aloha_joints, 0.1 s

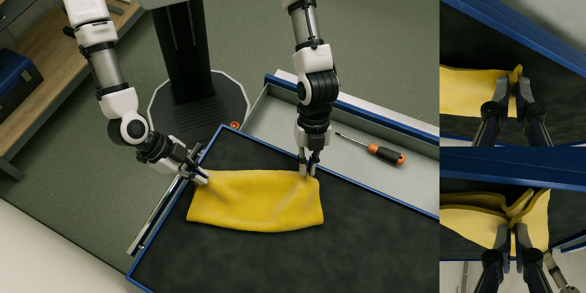R joints 119 -3 71 61 -39 -102, 745 -104 1010, 34 55 -76, -85 52 0, 4. L joints 114 -7 53 10 -36 -14, 801 148 1004, 40 -11 -91, 25 97 -1, 7. Torso joints 700. Camera 1087 -117 1766, -47 9 -88, 28 96 -5
[1.988, -0.130, 0.930, 0.180, -0.637, -0.244, 0.07, 2.079, -0.050, 1.243, 1.059, -0.683, -1.778, 0.04, 0.700]

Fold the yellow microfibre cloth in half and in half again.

[1.984, -0.128, 0.921, 0.176, -0.642, -0.242, 0.05, 2.082, -0.044, 1.246, 1.053, -0.686, -1.778, 0.00, 0.700]
